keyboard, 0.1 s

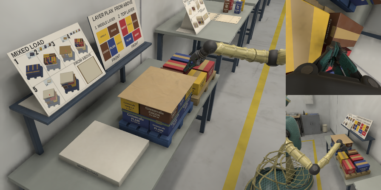R 297 842 1557, -51 81 28, -71 -59 39, 0. Base. Camera 1040, 0 56 83, 100 0 0

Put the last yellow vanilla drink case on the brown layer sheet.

> f1
